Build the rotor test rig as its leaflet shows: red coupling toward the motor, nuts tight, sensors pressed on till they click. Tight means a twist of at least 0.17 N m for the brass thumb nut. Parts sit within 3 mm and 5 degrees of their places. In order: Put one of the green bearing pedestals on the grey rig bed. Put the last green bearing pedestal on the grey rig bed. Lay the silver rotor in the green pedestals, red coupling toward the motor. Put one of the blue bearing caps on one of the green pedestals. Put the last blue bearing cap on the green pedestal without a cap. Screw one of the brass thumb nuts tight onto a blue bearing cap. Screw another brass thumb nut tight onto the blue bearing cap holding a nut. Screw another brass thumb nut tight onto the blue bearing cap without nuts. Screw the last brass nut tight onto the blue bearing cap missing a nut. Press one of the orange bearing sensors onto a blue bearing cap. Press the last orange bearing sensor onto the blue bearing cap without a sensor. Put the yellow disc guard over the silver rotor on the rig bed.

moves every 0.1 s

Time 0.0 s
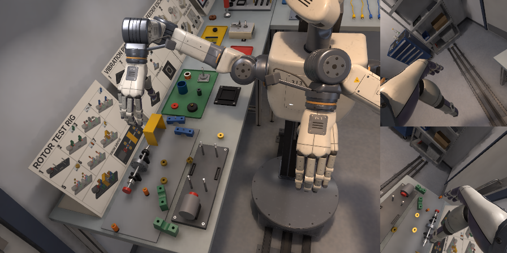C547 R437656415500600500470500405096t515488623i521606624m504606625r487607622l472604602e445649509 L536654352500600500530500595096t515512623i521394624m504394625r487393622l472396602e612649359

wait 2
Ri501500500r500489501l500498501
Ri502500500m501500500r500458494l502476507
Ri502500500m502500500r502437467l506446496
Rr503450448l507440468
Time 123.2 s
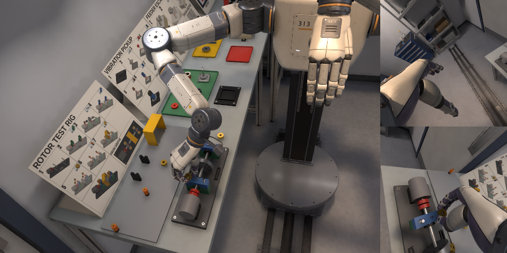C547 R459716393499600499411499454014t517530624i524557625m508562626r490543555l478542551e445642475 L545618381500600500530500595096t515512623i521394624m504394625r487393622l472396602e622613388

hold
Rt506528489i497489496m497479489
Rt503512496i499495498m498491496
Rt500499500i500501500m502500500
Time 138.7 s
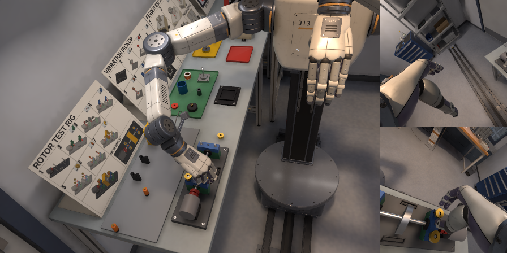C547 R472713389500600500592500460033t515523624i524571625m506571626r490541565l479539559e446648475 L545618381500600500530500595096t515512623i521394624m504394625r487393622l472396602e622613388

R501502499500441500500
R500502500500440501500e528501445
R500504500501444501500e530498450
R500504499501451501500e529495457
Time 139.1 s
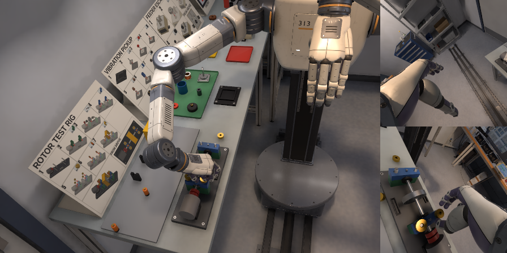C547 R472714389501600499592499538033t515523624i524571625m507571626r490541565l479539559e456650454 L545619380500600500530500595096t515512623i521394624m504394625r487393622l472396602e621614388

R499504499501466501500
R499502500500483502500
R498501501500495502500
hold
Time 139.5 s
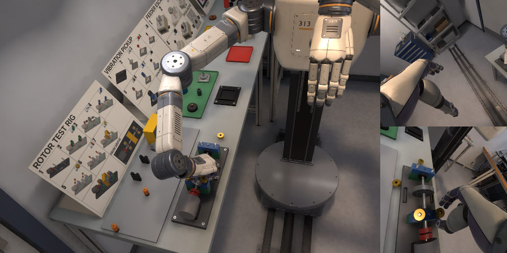C547 R472715389501600500576500565033t515523624i524571625m507571626r490541565l479539559e461649447 L545619380500600500530500595096t515512623i521394624m504394625r487393622l472396602e622613388

hold
R500501500t500505500i500495500m500494500
R501502500
R500502500500502500500t500505500i500495500m500494500
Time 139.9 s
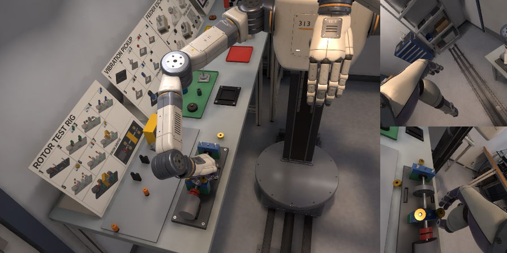C547 R472715389500600500576500565025t515526624i524567625m506567626r490541565l479539559e461649447 L545619380500600500530500595096t515512623i521394624m504394625r487393622l472396602e622613388

R500502500500504500500t500504500i500495500m500494500
R500501500500507500500t499500500i500495500m500494500
R500501500500511500500i500495500m500494500
R500500500500520500500t500505498i500498499m500498498
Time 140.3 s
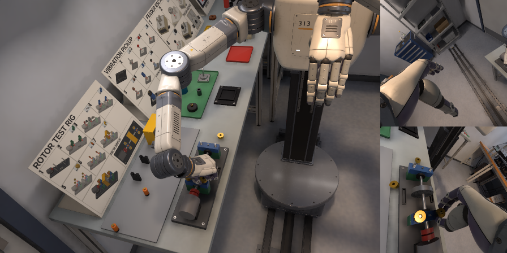C547 R472716389500600500582500557019t515527625i524562626m507561626r490541565l479539559e460650449 L545618381500600500530500595096t515512623i521394624m504394625r487393622l472396602e622613388

R499500500500529500500t501515496i499495498m499495497r500500498l500500498
R499501500500543500500t503523493i498492497m499492496r500500497e477498534
R499500500500555500500t504523492i498490496m499491496l501500497
R500500501499562500500i498489496m500491496r500500497
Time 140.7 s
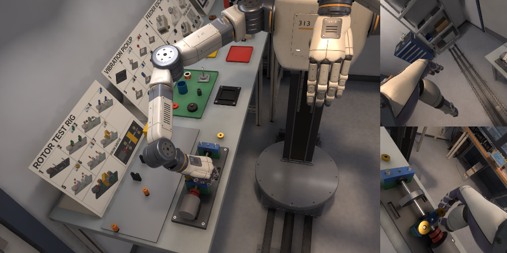C547 R472716389499600501600501506015t514531624i524562625m506559625r490541563l479539557e452649461 L545618380500600500530500595096t515512623i521394624m504394625r487393622l472396602e622613387

R500500501499563499500i498488496r500500497l501501498e475493556
R501499501499556499500t505521493l500500498
R501499501499551499500r500501497l500500498e487484539
R501500501499545500500
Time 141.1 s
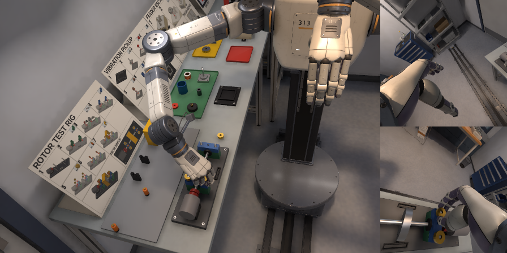C547 R471716389500600501574501433015t513531624i524562625m506559625r490541560l479540555e444645480 L545619380500600500530500595096t515512623i521394624m504394625r487393622l472396602e622613387

R501500501499539500500t506522492r500501497l500501498e495483517
R502500501500535500500
R502500501500532499500
R503500501500532500500r500501499l500501498e498499507
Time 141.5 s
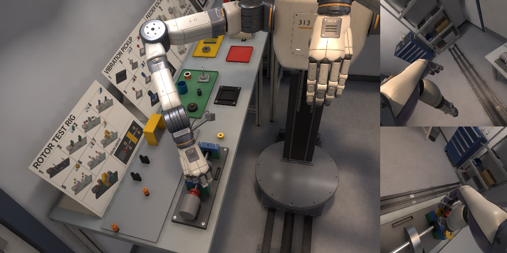C547 R471716389500600500532500405015t513531624i524562625m506560625r490541557l478541553e443639486 L545619380500600500530500595096t515512623i521394624m504394625r487393622l472396602e622613387

R503500501500532500500
R503500500500534500500
R503500500500535500500t507522493r500501499
R503500500500539501500
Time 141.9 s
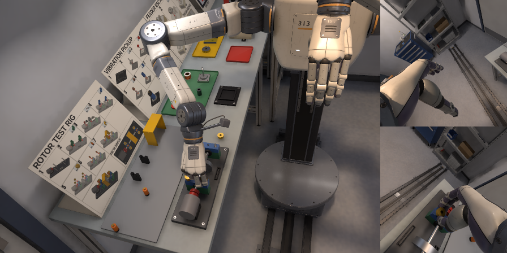C547 R471716389501600500486500401015t513531624i524562625m506560625r490543556l478541551e442641486 L545618381500600500530500595096t515512623i521394624m504394625r487393622l472396602e622613388

R503500499500547501500
R503500499500555500500e511506461
R503500498500561500500
R502500498501563501500e522505444
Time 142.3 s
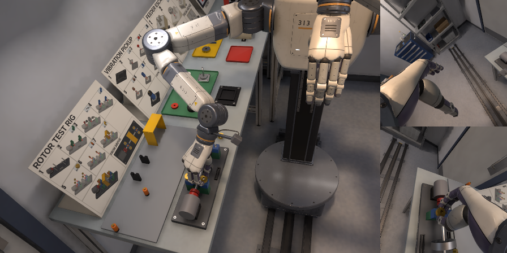C547 R471716389501600500424501435015t514531624i524562625m506560625r490543556l478541551e446644473 L545618381500600500530500595096t515512623i521394624m504394625r487393622l472396602e622613387

R502500498501564501500
R502500497501564501500e528510449
R501500497501565500500t508522492i498488496
R501500498501562500500e528508460
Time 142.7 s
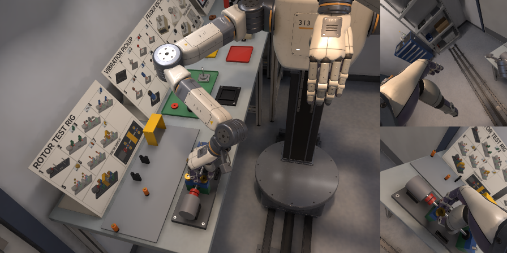C547 R472716390501600499402501517015t514531624i524562625m506560625r490543556l478541551e456648454 L545618381500600500530500595096t515512623i521394624m504394625r487393622l472396602e622613388

R501501498501553500500e524495467
R501500497501541501500e519488475
R500500497501523501500
hold
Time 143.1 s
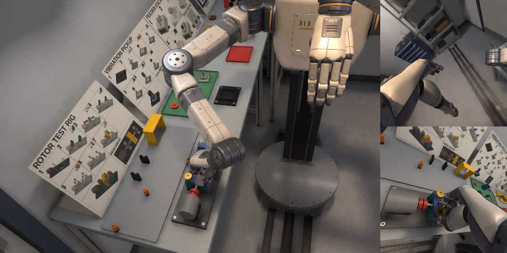C547 R472716390500600500427500568015t516531624i524563625m506559625r490543556l478541551e463646445 L545618381500600500530500595096t515512623i521394624m504394625r487393622l472396602e622613388

R499500498500501500500t505521492i498486495
hold
Rt505519493i498487495m499493497
R499499497500499500500t502509498i499494499m500497499e501493499
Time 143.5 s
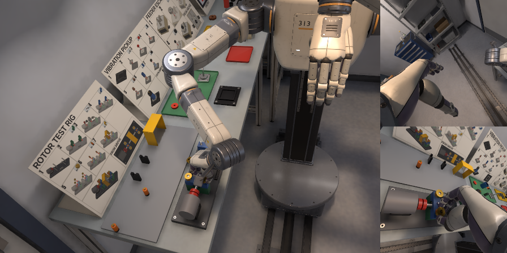C547 R472716390500600500428500569015t516531624i524563625m506559625r490543556l478541551e463646445 L545618381500600500530500595096t515512623i521394624m504394625r487393622l472396602e622613388

R499497498500497500500t500499500i500501500m500501500e501490498
R499495498500490500500t500497500i500503500m501503500e498484501
R499493498500480500500t501496500i500504500m500504500e495484505
R499493499500465500500t500493500i499507500m500509500r500499502l500499501e489483513
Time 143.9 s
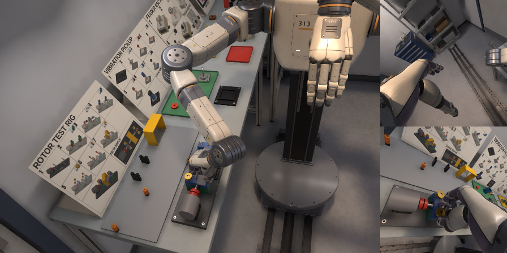C547 R472715389500600500419500559022t516528624i524566626m506564625r490543556l478541551e462641445 L545619380500600500530500595096t515512623i521394624m504394625r487393622l472396602e622614388

R500495499500451500500i499505500m500509499r500498506l501498505e482484523
R500499501500443500500t499497500r500499505l500499504e478490530
R500499501500441500500m500502500r500499503l500499503
R500500501499441500500i500499500m500499501r500500502l500500502
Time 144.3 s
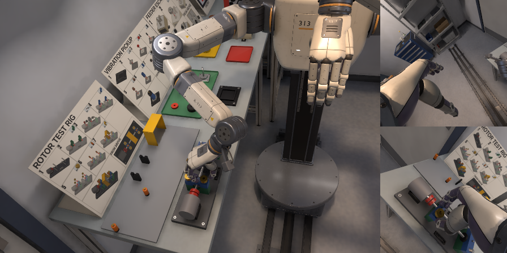C547 R472713389500600500400500490033t515523624i524571626m506572625r490541561l478540555e454637456 L545619381500600500530500595096t515512623i521394624m504394625r487393622l472396602e622613388

R500500501499441500500r500500502
R500499500499441500500r500500502l501500502e479497548
R499500500500441500500r500500502
R499500500499445500500r500500502l500500502
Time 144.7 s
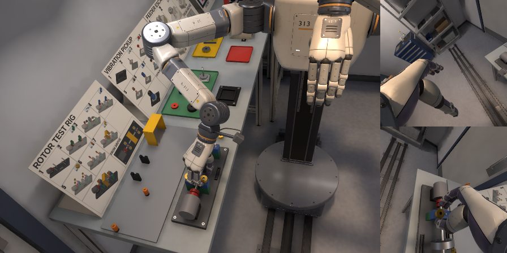C547 R472713389500600501439501421032t515523624i524570626m506571626r490541564l479539557e445635475 L545618381500600500530500595096t515512623i521394624m504394625r487393622l472396602e622614388

R499500501499451500500r500500502l500500502e491497533
R499500500499456499500
R499499499500462499500r500499501
R499500499500467499500
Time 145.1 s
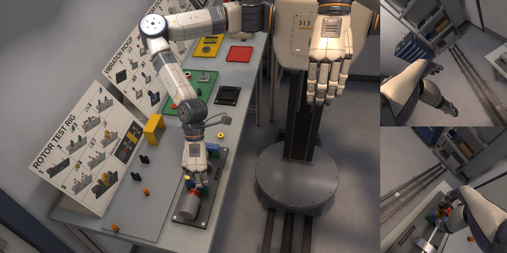C547 R472713389500600501498501400032t515523624i524570626m506571626r490541566l478539559e443634484 L545618381500600500530500595096t515512623i521394624m504394625r487393622l472396602e622613387

R499500499499470500500
R498500499499471500500e499508502
R498500500500470500500e498520502
R499500500500467500500e499526498
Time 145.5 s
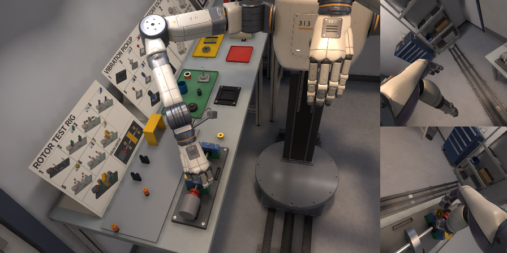C547 R472713389500600500539500408032t515523624i524570626m506571626r490540566l478539559e443637485 L545618381500600500530500595096t515512623i521394624m504394625r487393622l472396602e622613388

R500501500500466500500e501527493 Le500501500
R501500499500461500500e504526486
R500500500500453500500
R500500500500446500500
